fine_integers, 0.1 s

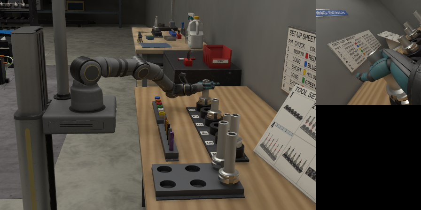R 660 283 141, 97 21 8, 19 -96 20, 34, tips 20 13 105, 17 82 105, 4 37 87. Base. Camera 211 -1543 616, 9 95 -30, 100 -9 2
66002,28316,14119,-20810,-4360,-23048,3364,1963,1337,10473,1685,8185,10521,449,3736,8700,0,0,0

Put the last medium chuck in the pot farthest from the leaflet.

66017,28347,13994,-20844,-4366,-23026,5153,2004,-26,10423,1719,7921,10533,381,4995,9645,4,4,1
